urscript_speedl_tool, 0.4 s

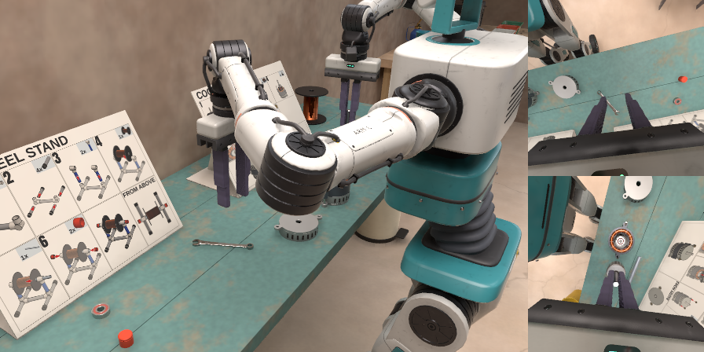R 221 429 1160, 0 100 1, -92 0 40, 11. L -57 441 787, 0 100 0, -61 0 -79, 44. Base. Camera 618, 0 45 89, 100 0 0

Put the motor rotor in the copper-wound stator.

speedl(in_tool([0.056, 0.008, 0.011, 0.00, 0.00, 0.00]), a=5) # right
rq_move(240) # right
speedl(in_tool([0.000, 0.000, 0.000, 0.00, 0.00, 0.00]), a=5) # left
rq_move(168) # left
set_base([0.000, 0.000, 0.000])
